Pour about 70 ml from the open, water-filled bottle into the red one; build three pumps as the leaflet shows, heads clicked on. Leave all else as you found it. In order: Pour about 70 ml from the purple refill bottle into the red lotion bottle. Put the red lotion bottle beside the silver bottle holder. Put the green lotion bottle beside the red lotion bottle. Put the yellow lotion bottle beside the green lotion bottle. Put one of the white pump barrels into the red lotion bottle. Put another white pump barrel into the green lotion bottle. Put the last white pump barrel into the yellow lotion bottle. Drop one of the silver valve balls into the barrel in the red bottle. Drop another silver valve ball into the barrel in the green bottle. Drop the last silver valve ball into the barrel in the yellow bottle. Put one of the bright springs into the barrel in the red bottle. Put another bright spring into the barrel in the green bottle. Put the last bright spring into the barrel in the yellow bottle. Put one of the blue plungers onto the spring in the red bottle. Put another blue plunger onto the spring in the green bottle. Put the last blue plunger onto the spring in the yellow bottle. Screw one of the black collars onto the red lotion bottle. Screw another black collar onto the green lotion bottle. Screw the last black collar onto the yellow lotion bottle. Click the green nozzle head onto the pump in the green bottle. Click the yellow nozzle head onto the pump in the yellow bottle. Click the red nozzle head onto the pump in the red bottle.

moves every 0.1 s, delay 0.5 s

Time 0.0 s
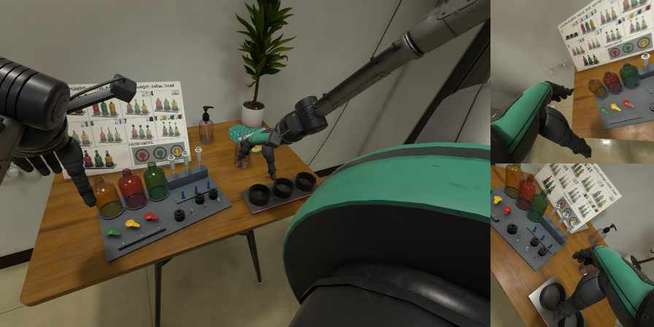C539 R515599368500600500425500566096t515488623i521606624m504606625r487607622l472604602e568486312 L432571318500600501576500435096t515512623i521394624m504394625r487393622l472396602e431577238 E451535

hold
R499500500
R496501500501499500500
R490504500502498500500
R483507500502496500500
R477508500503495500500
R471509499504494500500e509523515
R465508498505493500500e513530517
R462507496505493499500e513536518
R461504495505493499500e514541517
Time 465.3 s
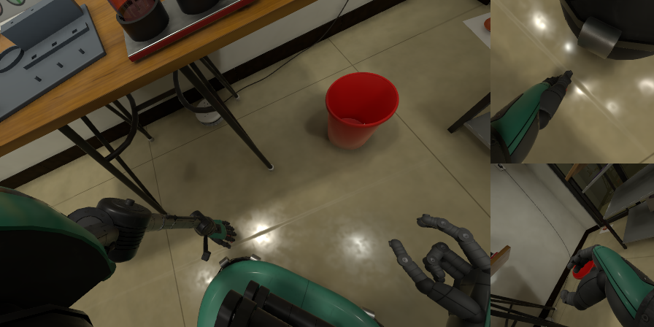C563 R540596257445513583583500555042t514519624i524575625m506575625r490540566l479539560e602552159 L411722264436574480426434490028t555396574i526359601m504347602r482355597l460377586e418587262 E527539

L489475497
L480473495
L481480495
L490490497
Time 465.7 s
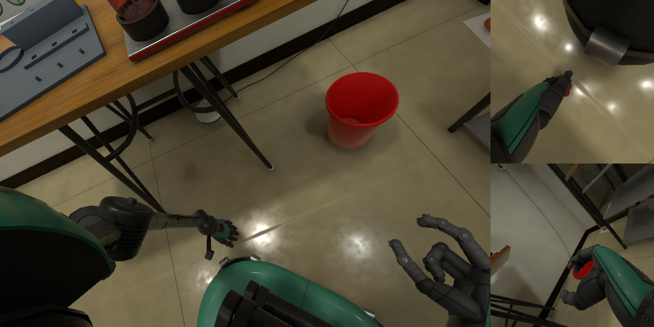C563 R540596257445513583583500555042t514519624i524575625m506575625r490540566l479539560e602552159 L414722265436574480426434490028t555396574i526359601m504347602r482355597l460377586e419587263 E527539

hold
hold
L497500500
L489503498
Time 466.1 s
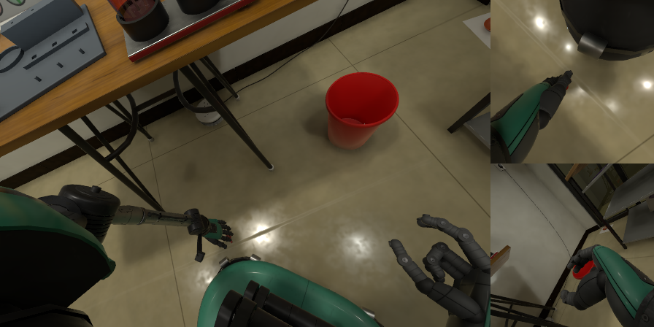C563 R540596257445513583583500555042t514519624i524575625m506575625r490540566l479539560e602553159 L408712264436574481426434490028t555396574i526359601m504347602r482355597l460377586e405579267 E527539

L479506497
L476507497
L479506499
L487504499
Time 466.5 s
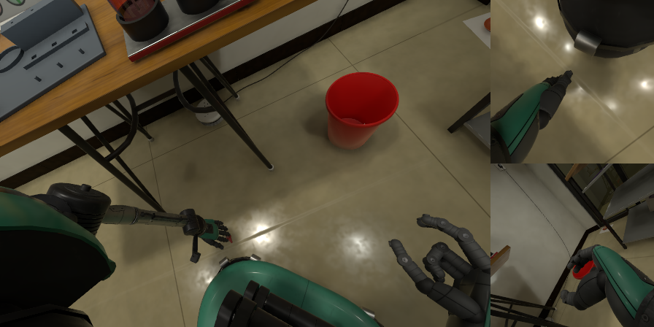C563 R540596257445513583583500555042t514519624i524575625m506575625r490540566l479539560e602553159 L407711264436574480426434490028t555396574i526359601m504347602r482355597l460377586e402576267 E527539

hold
hold
hold
hold
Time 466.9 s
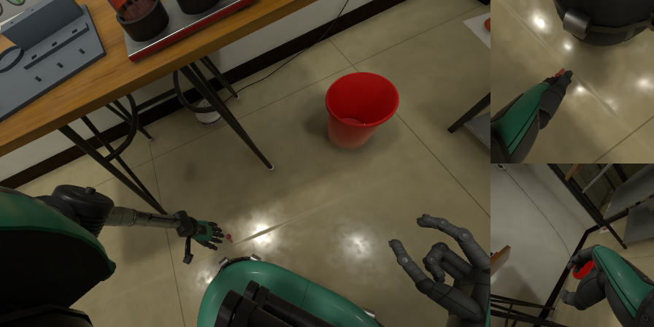C563 R540596257445513583583500555042t514519624i524575625m506575625r490540566l479539560e602552159 L400713263436574480426433490028t555396574i526359601m504347602r482355597l460377586e403577266 E527539

L508504501
L515508502
L516511503
L510511502
L505510501
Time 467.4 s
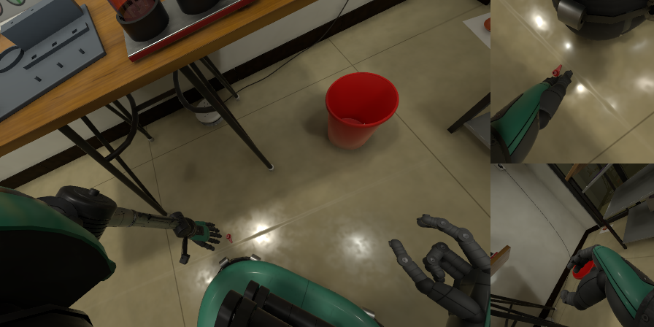C563 R540596257445513583583500555042t514519624i524575625m506575625r490540566l479539560e602552159 L397714262436574480426434490028t555396574i526359601m504347602r482355597l460377586e404578266 E527539

L501508501
L500506501
L500505500
L500505499
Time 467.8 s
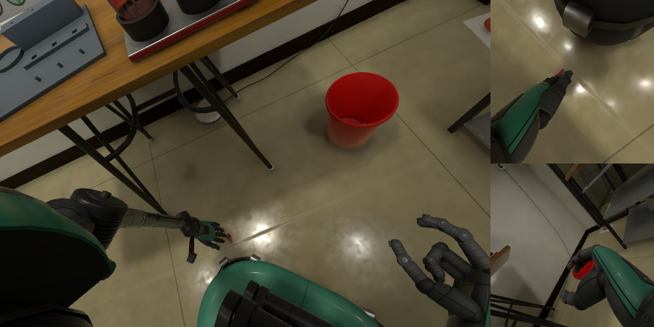C563 R540596257445513583583500555042t514519624i524575625m506575625r490540566l479539560e602552159 L401716263436574480426434490028t555396574i526359601m504347602r482355597l460377586e408581265 E527539

Lm499502502
hold
Lm500502503
Lm500502503
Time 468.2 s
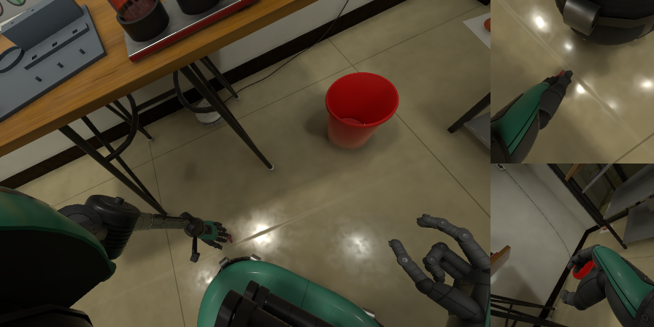C563 R540596257445513583584500555042t514519624i524575625m506575625r490540566l479539560e602553159 L403720264437575480425434490028t555396574i526359601m505346601r482355597l460377586e413585263 E527539

hold
Lm499503504
hold
L500502500
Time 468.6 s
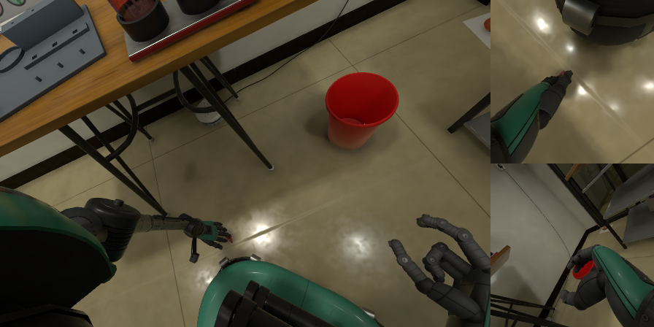C563 R540596257445513583583500555042t514519624i524575625m506575625r490540566l479539560e602553159 L403720264438576480424436489029t555396574i526359601m504345600r482355597l460377586e413585262 E527539

L502502500m499502502
L503502501
L504502500
L505502500m499502502
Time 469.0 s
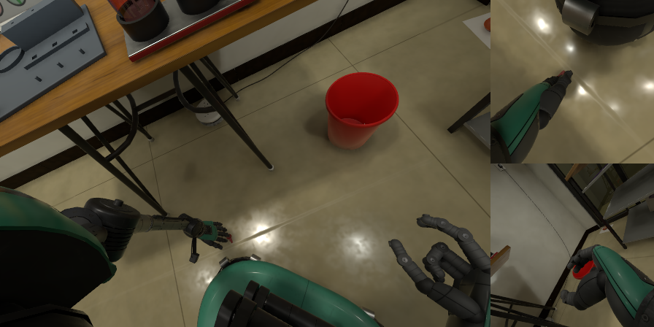C563 R540596257445513583584500555042t514519624i524575625m506575625r490540566l479539560e602553159 L403720264438576480424436489028t555396574i526359601m505345601r482355597l460377586e413585262 E527539

L505503500m499502502
L504503501
L504504500
L504505500
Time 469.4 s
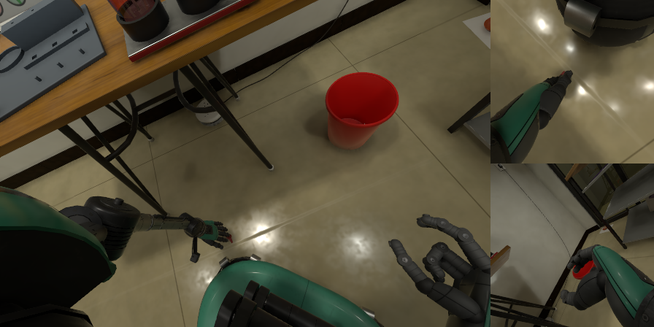C563 R540596257445513583583500555042t514519624i524575625m506575625r490540566l479539560e602553159 L404720264438576480424436489028t555396574i526359601m505347602r482355597l460377586e413585263 E527539

L504505499
L503504500m501502502
L503505500
L503505500m502503504
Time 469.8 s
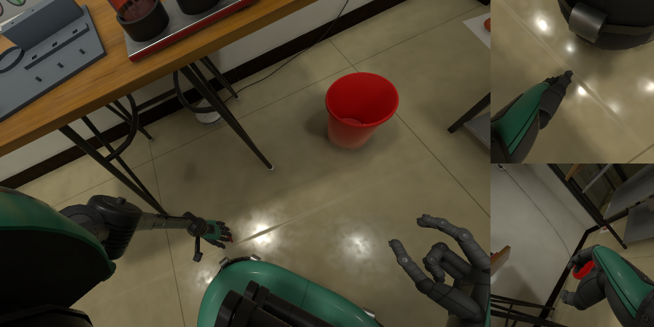C563 R540596257445513583583500555042t514519624i524575625m506575625r490540566l479539560e602553159 L406721264438576480424436489027t555396574i526359601m504347603r482355597l460377586e413585263 E527539

L502503500
L503502500
L506500502m500500499
L508495502m499499498e498494513
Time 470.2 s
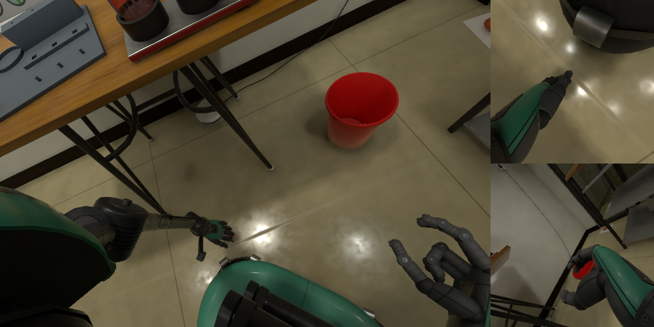C563 R540596257445513583583500555042t514519624i524575625m506575625r490540566l479539560e602553159 L408722265438576480424435489028t555396574i526359601m503345600r482355597l460377586e416587262 E527539

L507487501
L499478498m500499499
L488469494
L478469494
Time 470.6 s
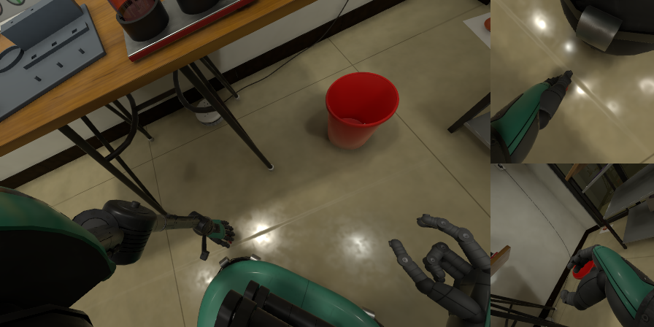C563 R540596257445513583583500555042t514519624i524575625m506575625r490540566l479539560e602552159 L410723265437575480426434490027t555396574i526359601m505348604r482355597l460377586e420588261 E527539

L471479494
L473491494499499500500
L484497496
hold
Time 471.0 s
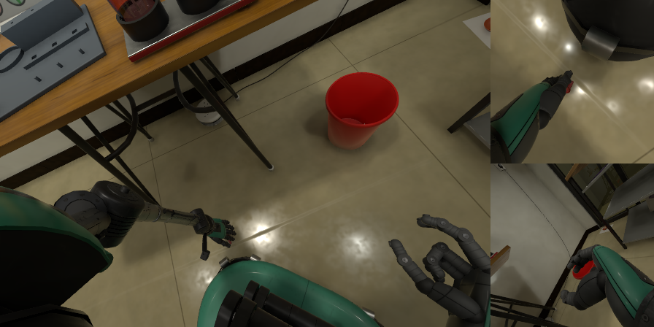C563 R540596257445513583583500555042t514519624i524575625m506575625r490540566l479539560e602552159 L411717265436574481426434490028t555396574i526359601m504347602r482355597l460377586e415583269 E527539

hold
hold
L499500502501504500500
L498500506501508500500
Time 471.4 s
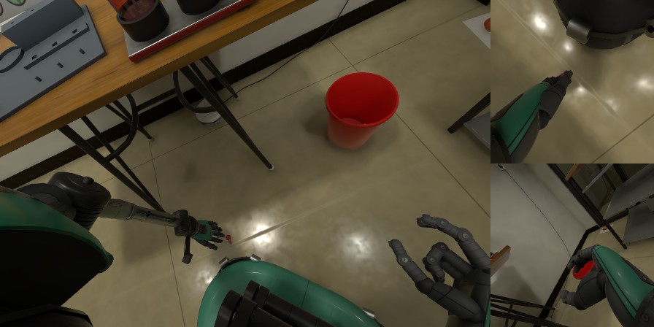C563 R540596257445513583583500555042t514519624i524575625m506575625r490540566l479539560e602553159 L401710263436574480426434490028t555396574i526359601m505347602r482355597l460377586e402574271 E527539

L497499508502512500500
L497499510503514500500
L497499510503515500500
L498500513503516499500
L498500514503518499500
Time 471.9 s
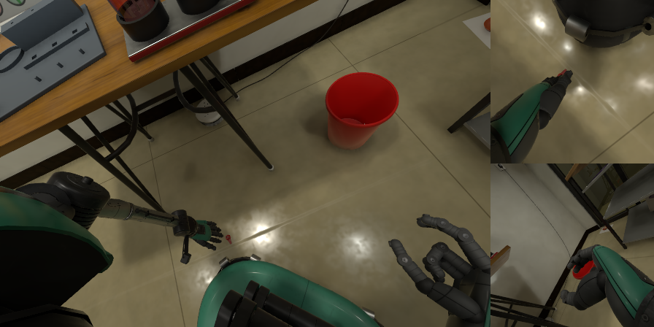C563 R540596257445513583583500555042t514519624i524575625m506575625r490540566l479539560e602553159 L400710263436574481426434491028t555396574i526359601m505347602r482355597l460377586e402574271 E527539

L498500514503518500500
L500500513503519500500
L501501514503519500500
L501502514504520500500
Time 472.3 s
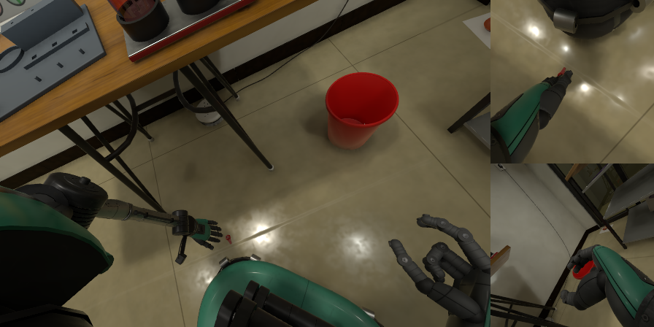C563 R540596257445513583583500555042t514519624i524575625m506575625r490540566l479539560e602553159 L399709268434575496425434503028t555396574i526359601m505347602r482355597l460377586e401574271 E527539

L502502514504520499500
L502502513503519499500
L503502513503519500500
L503502512504518500500
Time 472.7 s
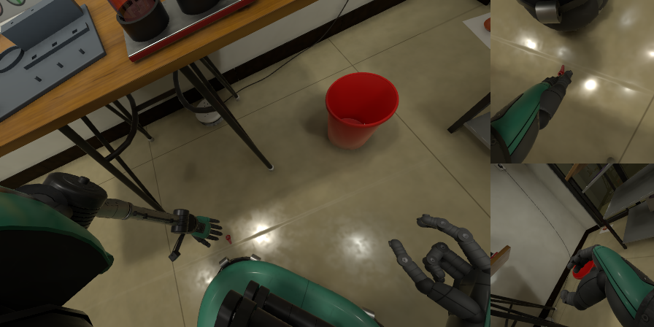C563 R540596257445513583583500555042t514519624i524575625m506575625r490540566l479539560e602553159 L398709274436575517427434519028t555396574i526359601m505347602r482355597l460377586e401574271 E527539

L504503511503517499500
L504503510503516499500
L505503509503515500500
L504502507502512500500
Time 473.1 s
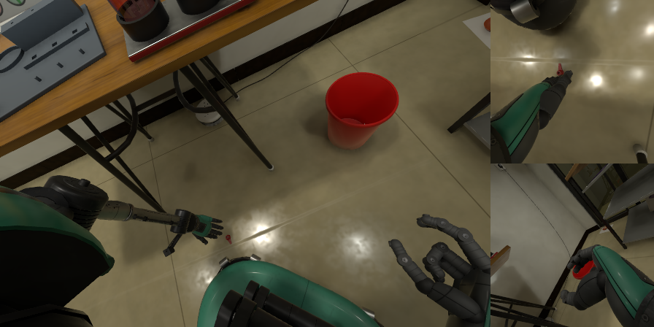C563 R540596257445513583583500555042t514519624i524575625m506575625r490540566l479539560e602553159 L400710281444574537434433535028t555396574i526359601m505347602r482355597l460377586e402575270 E527539

L503501506502510500500
L502500503501506500500
L501500500
hold
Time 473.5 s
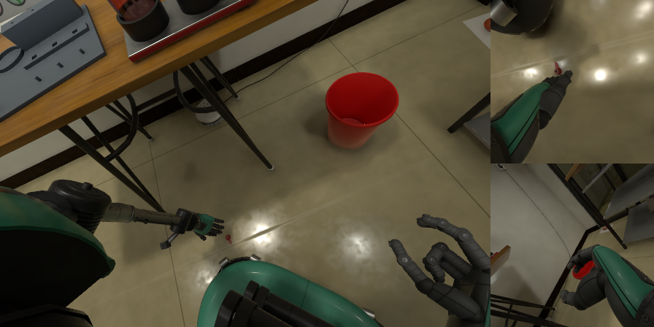C563 R540596257445513583583500555042t514519624i524575625m506575625r490540566l479539560e602553159 L402711286456572553444432547028t555396574i526359601m505347602r482355597l460377586e402576268 E527539

hold
L500500500
hold
L504502497
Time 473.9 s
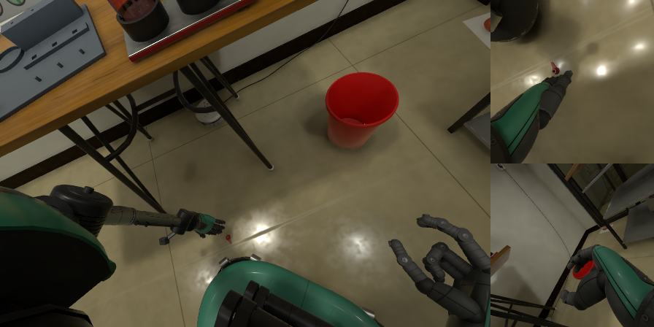C563 R540596257445513583583500555042t514519624i524575625m506575625r490540566l479539560e602553159 L403712289464571561452430553028t555396574i526359601m505347602r482355597l460377586e403577266 E527539

L510507491
L513511488
L511511490
L507510494
L503510498
L500509499
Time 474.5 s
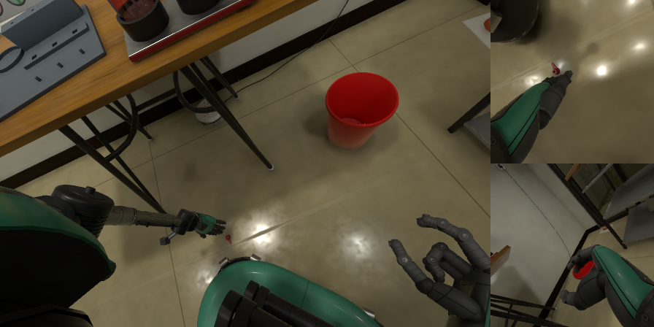C563 R540596257445513583583500555042t514519624i524575625m506575625r490540566l479539560e602553159 L404713288465571561452430553028t555396574i526359601m505347602r482355597l460377586e403577266 E527539

L500507499
L502504500m500501501
L505503501
L507503502m500501501
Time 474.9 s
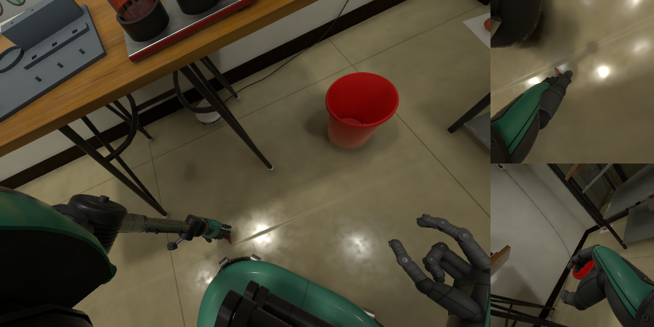C563 R540596257445513583583500555042t514519624i524575625m506575625r490540566l479539560e602553159 L408717285464571561452430553028t555396574i526359601m505347602r482355597l460377586e408582263 E527539

L509502502502500501500m500501501
L510502503
L510503503m498500501
L508503503m500500501
